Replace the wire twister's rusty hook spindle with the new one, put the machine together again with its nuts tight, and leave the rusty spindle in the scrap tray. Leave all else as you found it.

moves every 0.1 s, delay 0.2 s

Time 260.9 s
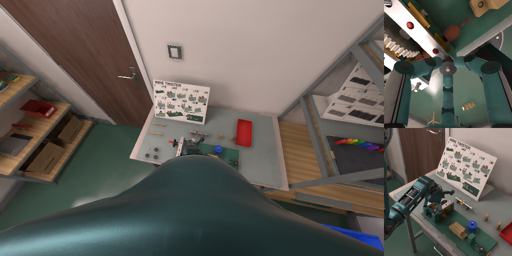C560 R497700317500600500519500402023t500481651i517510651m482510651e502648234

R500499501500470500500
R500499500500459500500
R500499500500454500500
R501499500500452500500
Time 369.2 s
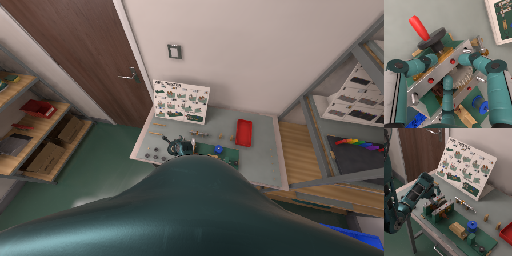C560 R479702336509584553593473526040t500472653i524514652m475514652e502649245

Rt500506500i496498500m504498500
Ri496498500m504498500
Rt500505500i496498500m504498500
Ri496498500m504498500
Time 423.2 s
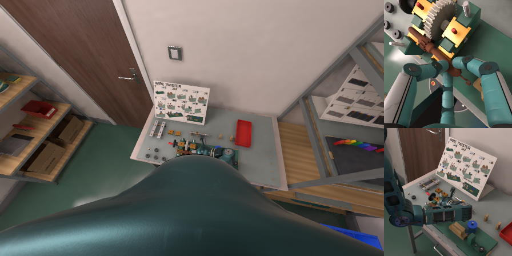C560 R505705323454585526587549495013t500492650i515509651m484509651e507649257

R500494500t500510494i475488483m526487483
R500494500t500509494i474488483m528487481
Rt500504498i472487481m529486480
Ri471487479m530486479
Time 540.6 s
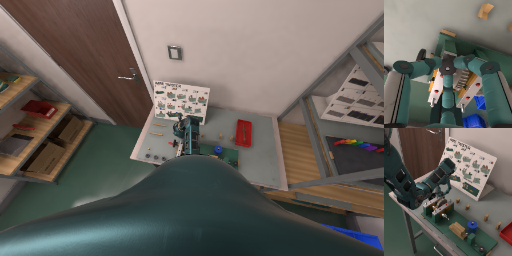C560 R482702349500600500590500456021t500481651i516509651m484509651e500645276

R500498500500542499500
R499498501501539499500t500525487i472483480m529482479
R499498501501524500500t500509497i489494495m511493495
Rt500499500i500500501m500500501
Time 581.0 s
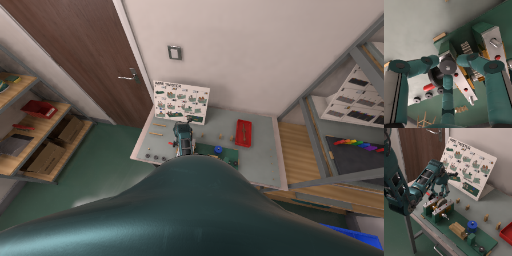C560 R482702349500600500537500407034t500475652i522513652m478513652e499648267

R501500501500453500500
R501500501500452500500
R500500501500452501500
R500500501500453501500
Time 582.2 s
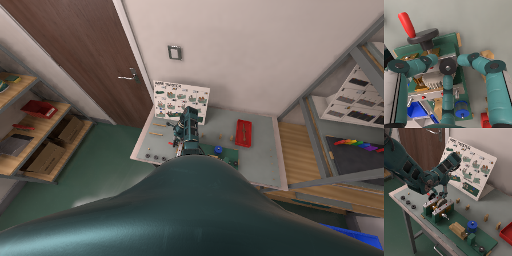C560 R482702348500600500580500560037t500473653i523513652m477514653e500638293

hold
Rt500506500i496498501m505497500
hold
Rt500506500i496498500m505497500
Rt500502499m502499499
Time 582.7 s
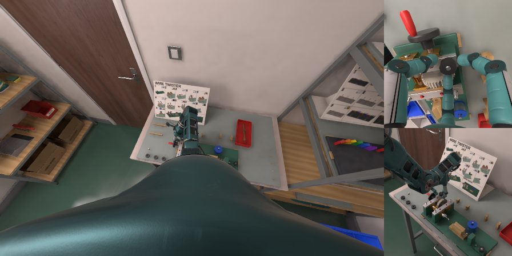C560 R482702348500600500579500561036t500474653i522513652m477513653e499637294

Rt500510496i488493494m512493494
Rt500519491i476486486m524486486
Rt500526485i468482477m532482477
Ri469482478m530482478
R499499499500509500500t500524487i472483480m528484480
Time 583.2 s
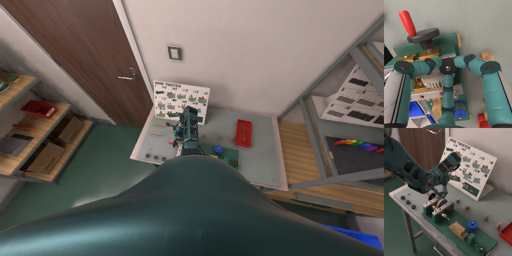C560 R482702348500600500579500561023t500480652i517510652m483510652e499637294

R499499499500525500500t500523487i473484481m527484481
R500499499500537500500t500522488i473484482m527484482
R500499499500542500500i474485482m527484482
R500499499500542500500m526485482
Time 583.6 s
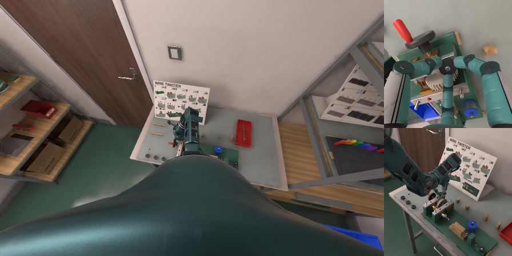C560 R482702348500600500592500540022t500481652i517510652m484509652e500639291

R499499500501542500500
R499499500501542500500i474485483m526485483
R500498500501542500500
R500499500500542500500
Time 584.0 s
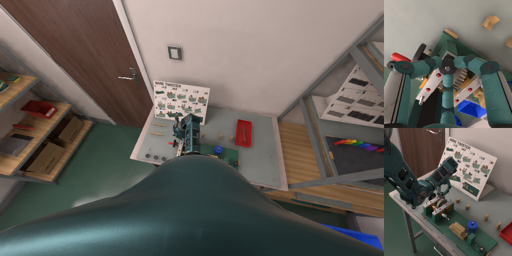C560 R482702348500600500598500479022t500481652i517510652m484509652e501644280

R500499500500542500500
R500499500501541500500
R500499500501541499500
R500499500501532499500
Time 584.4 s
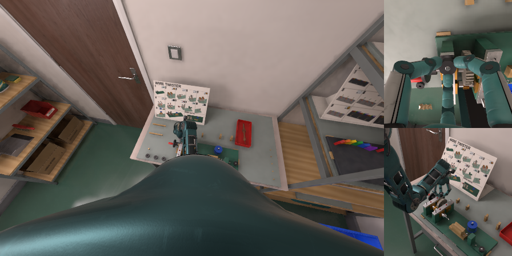C560 R482702348500600499567500426022t500480652i517510652m484509652e500647271

R500499500501516500500
hold
hold
Rt500516492i481488488m519488488
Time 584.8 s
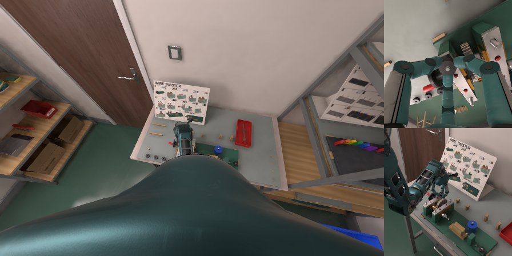C560 R482702349500600500535500406022t500481652i517510652m484509652e499648267

Rt500506498i493496497m507496497
Rt500499500i501500500m499500500
Rt500499500
Rt500498500i501501500m499501500
Rt500498499i501501499m499501499
Rt500496500i504502500m496502500
Rm495503500
Rm496502500
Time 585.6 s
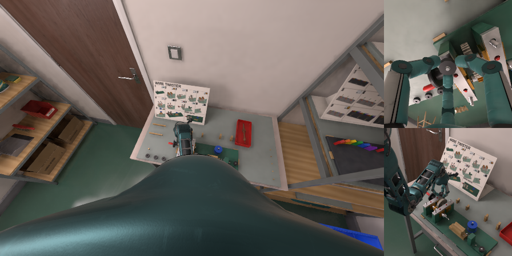C560 R482702349500600501536501407029t500477652i519511652m481511652e499648267

Rt500498500m498501500
R500500500500497500500i501501500
R500500499499481500500
R500500499499463500500
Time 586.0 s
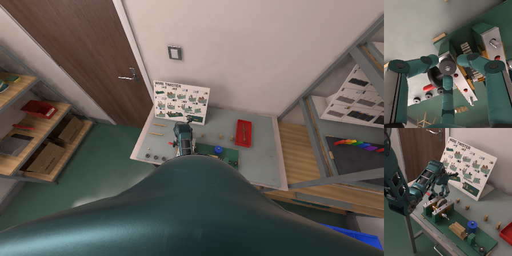C560 R482702349500600501536501407036t500474652i522513652m477514652e499648267

R500500500500454500500
R500499501500452500500
R500500501500452500500
R500500501500452501500
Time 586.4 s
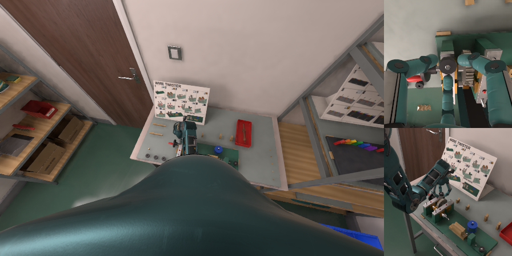C560 R482702348500600500579500439037t500473652i523513652m477514652e500647270

R500500501500452501500
R501499501500453500500
R500500501500453500500
R500500501499455500500
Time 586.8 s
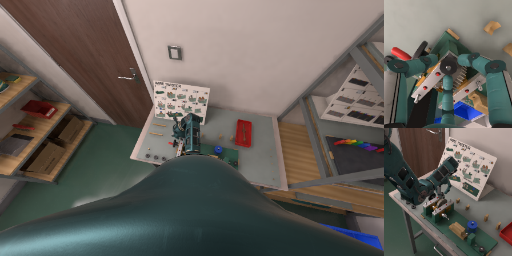C560 R482702348500600501600500506037t500473652i523513652m477514652e501643281

R500500500499468500500
R500500500500482500500
R500500500500492500500
hold
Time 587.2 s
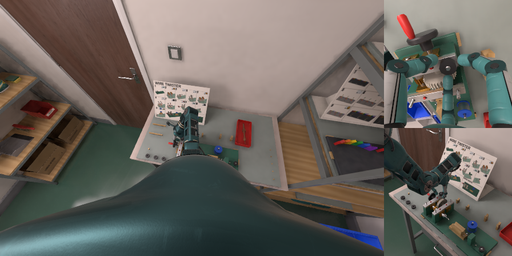C560 R482702348500600500582500558037t500473652i523513652m477514652e500638292

R500500500
Rt500502500i498499500m502499500
Rt500508500i493496500m506496500
Rt500503499i496498499m504498499
Rt500515494i481489491m518489491
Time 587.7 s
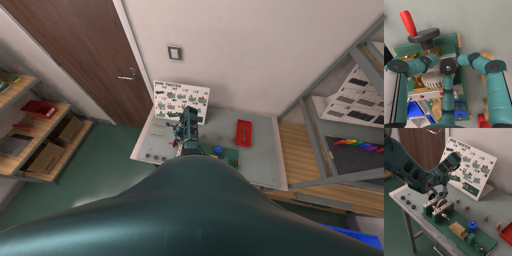C560 R482702348499600500579500561037t500473652i523513652m477513652e499637294

Rt500499500i498499500m502499500
Rt500504499i493496498m506496498
Rt500518491i477487485m523487486
Rt500531481i463479469m536479470
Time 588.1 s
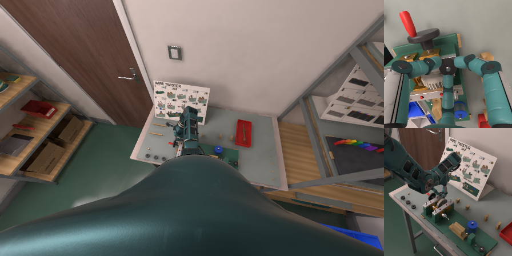C560 R482702348500600500579500561024t500479651i517510651m482510651e499637294

R500500499500503499500t500532478i461478464m539478465
R501499499500517499500t500531480i462478466
R501499499500533500500
R501499499500540501500
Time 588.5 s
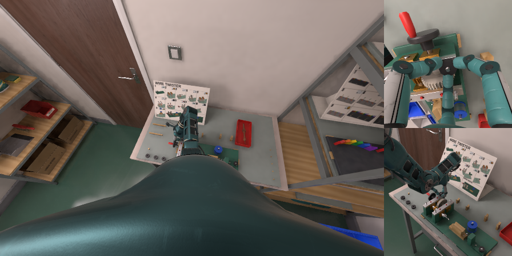C560 R482702348500600500580500560021t500481650i516509651m483510651e499638293

R501499499500542501500i463479467
R501499499500542500500
R501499499500542500500
R501498498501543500500
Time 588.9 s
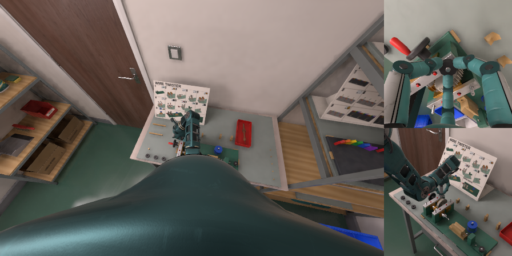C560 R481702349500600500599500510021t500482650i516509650m483510651e501642285

R501498498501543500500
R501499498501542500500
R501499498501542500500
R500499498500542500500
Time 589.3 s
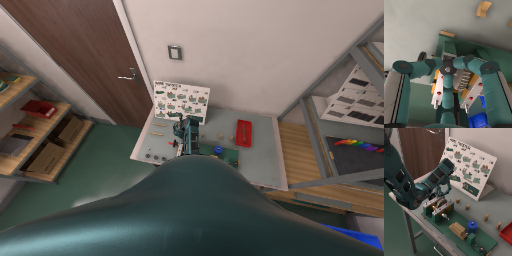C560 R482702348500600499587499450021t500482650i516509650m483510651e501646274

R500498498500539500500
R500498498501525500500
hold
hold
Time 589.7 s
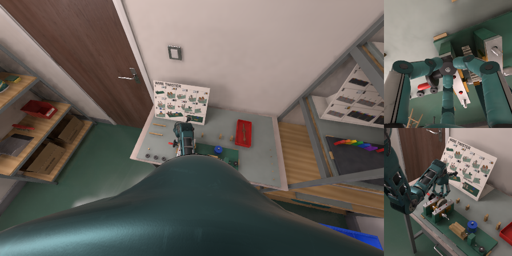C560 R482702349500600499543499410021t500482650i516509650m483510651e499647267

hold
Rt500516492i478488487m523487486
Rt500501500i499500500m501500500
Rt500499500i501500500m499500500
R500499499t500499500m499501500
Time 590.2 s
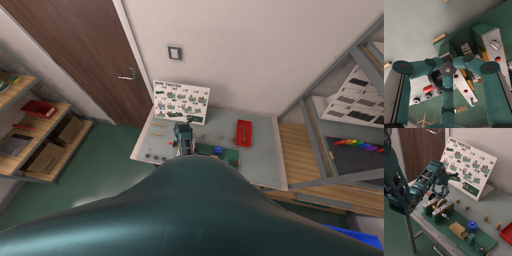C560 R482702348500600500536500407022t500481650i516509651m483510651e499648266

Rt500499499i501500499m499501499
Rt500499499
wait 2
R499500500500491500500
R499500500500474500500
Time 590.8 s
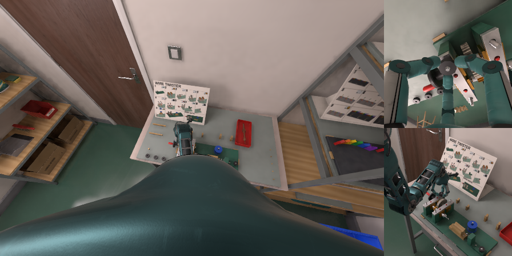C560 R482702349500600500536500407028t500477650i519511651m480511651e499648267

R500500500500462500500t500501500
R500500500500459500500
R500500501500458500500
R500499501500458501500
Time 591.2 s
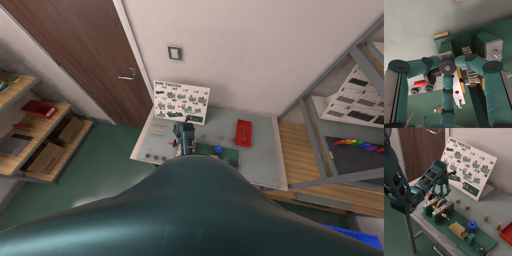C560 R482702349500600500564500423028t500477650i519511651m480511651e500647269

R500499500500465501500
R500500500500477500500
R500500500499488500500
hold
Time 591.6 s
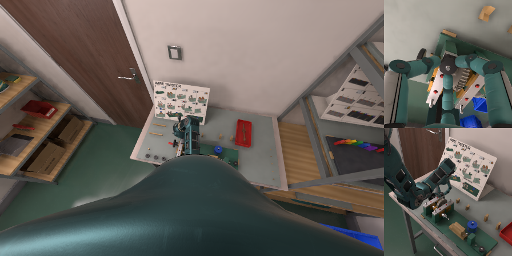C560 R482702348500600501596500472028t500477651i519511651m480511651e501645277

hold
hold
Rt500501502i503502502m501499502
hold
R500500500500506500500
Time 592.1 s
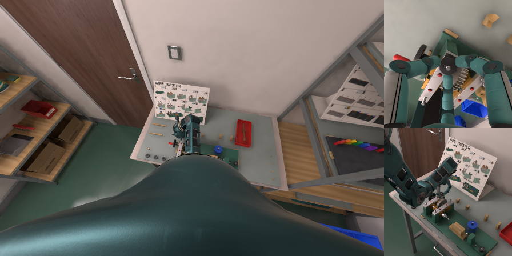C560 R482702348500600500598500482028t500478650i519511651m480511651e501644279

R500500500500518500500t500504500m504498500
R500501500500526500500t500505498i493496497m507496497
R501500500501529499500t500514493i481489490m518490490
R501500500501523499500t500517491i478487488m521488487
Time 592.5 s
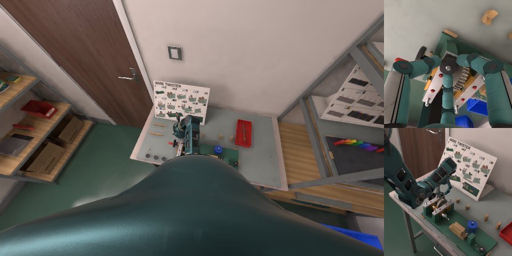C560 R482702348500600499595500470029t500479653i522513653m481511653e501645277

R501499500501511500500t500521489i477486486m523486484
R501499500t500523487i473484482m527484481
R501499500500500500500t500525486i471483480m528483479
Rt500528483i468481476m532481475
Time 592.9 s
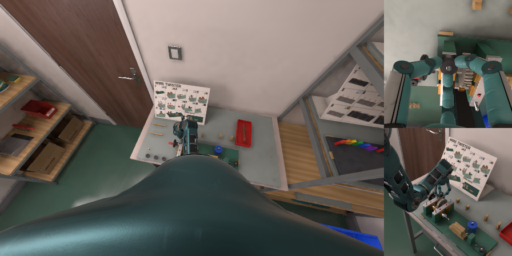C560 R482702348500600500582500442023t500480652i518511651m484509651e500646272

R501499500500505500500t500532479i463478469m536478468
R501499500500514500500t500533478i461477467m538478466
R502498500500521500500i462477467
R502498499500523500500
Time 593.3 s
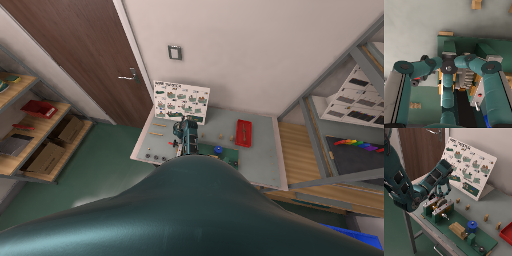C560 R482702348500600500580500440022t500481651i518510651m484509651e500647272

R501498500501518499500m537478466
R502498500501509499500
R502498499
hold
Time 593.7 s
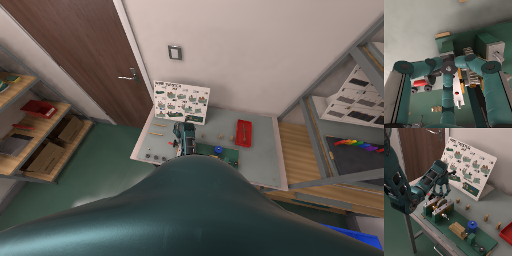C560 R482702348500600500559500419021t500482651i518510651m485509651e500647268

R502498500500500500500
R502498499500492500500
R502499499500478500500
R502499500500468500500
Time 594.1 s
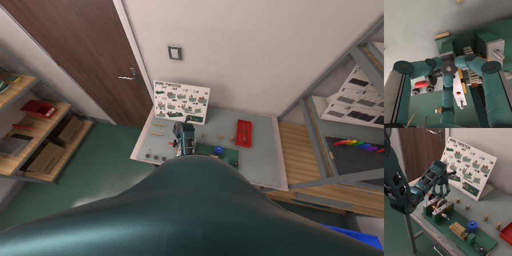C560 R482702348500600500557500418021t500482651i518510651m485509651e500647268

R502499500500465500500i461477466m536478467
R502499500500464500500
R502499501500464500500
R502499501500472500500
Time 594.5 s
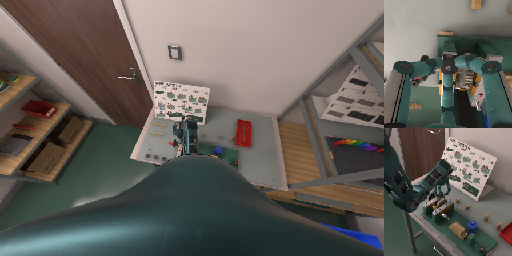C560 R482702348500600500584500446021t500482651i518511651m485509651e500646273

R502499501500486500500
Ri461477466m536478467
Ri461477466m536478467
Ri461477466m536478467
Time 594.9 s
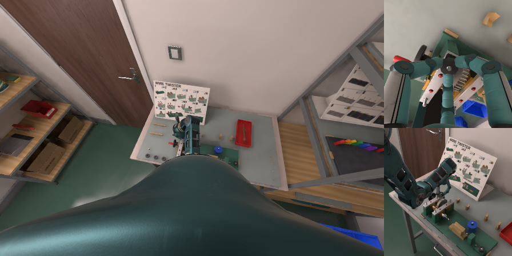C560 R482702348500600501598500481021t500482651i518511651m485509651e501645278

Rt500517491i478486486m521487486
Rt500501500i499500500m501500500
Rt500499500i501500500m499500500
Rt500499500i501500500m499500500
Rt500499499i501501499m499500499
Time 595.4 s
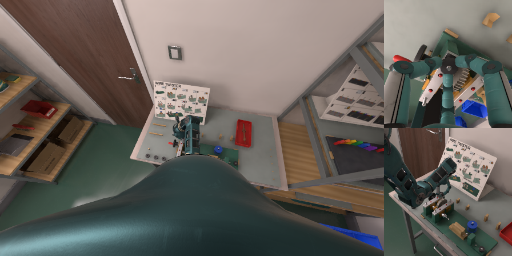C560 R482702348500600500598500481024t500480652i519511652m484509651e501644279

Rt500499499i502501500m499501499
Rt500495500i504502500m494503500
Rt500494501i503502501m493504501
Rt500494501
Rt500498501i501501501
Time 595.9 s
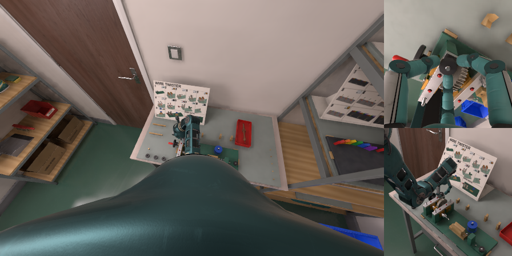C560 R482702348500600501598500482033t500475651i522513651m480512651e501644279

hold
hold
R500498500
R500494500
R500493500
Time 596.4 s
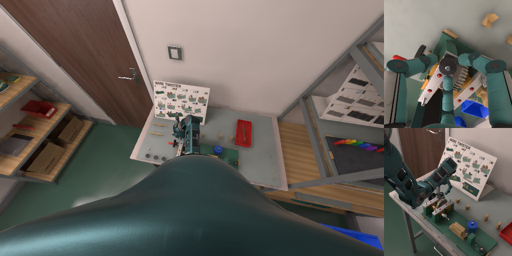C560 R482702348500600500598500482040t500472652i524514652m475514652e501644279

hold
hold
hold
hold
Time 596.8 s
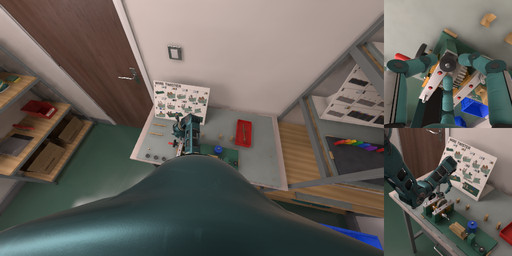C560 R482700348500600500598500482040t500472653i524514652m475514652e501644279

hold
R500501500
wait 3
R497493498500498500500
R492487496500495500500
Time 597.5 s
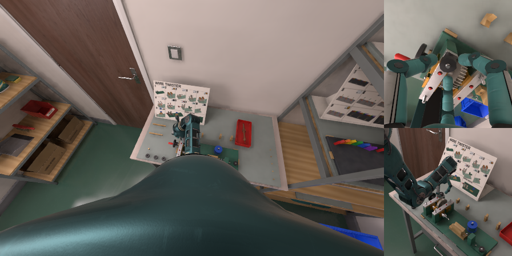C560 R482700348500600500598500482040t500472653i524514652m475514652e501644279

R483490491500493500500
R475496486499492500500
R468499482499491500500
R465500480500491500500
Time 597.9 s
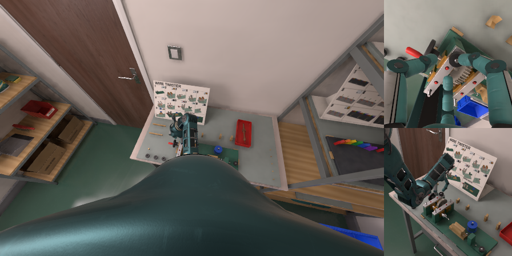C560 R477697345500600501599500490040t500472652i524514652m475514652e500645278

R464500480500492500500
R464500481500493501500
R464503481500493501500
R464507480500493501500
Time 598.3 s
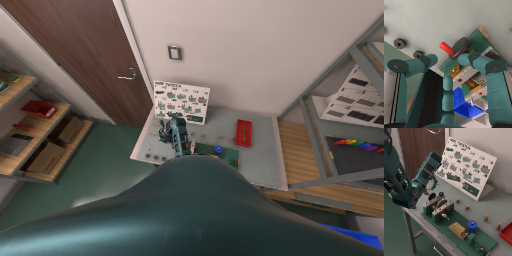C560 R462696337501600500600499502040t500472653i524514652m475514652e496646274

R466512480499493500500
R468518481499493500500
R471523483500494501500
R474527485500494501500
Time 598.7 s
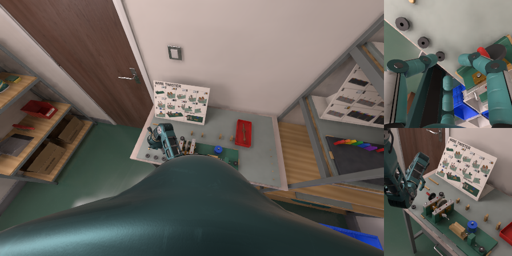C560 R447701328501600500599499513040t500472653i524514652m475514652e492646271

R480528489500495501500
R486528493500497501500
R491525496
R495520498500499501500
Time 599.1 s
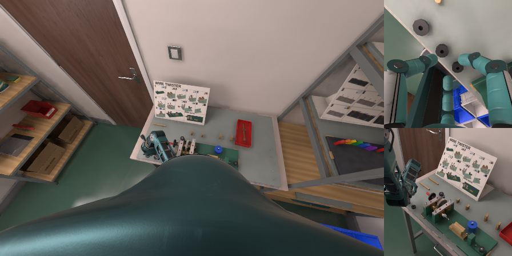C560 R437712322501600500598499521040t500472653i524514652m475514652e489646270

R498511499
hold
hold
R500505499
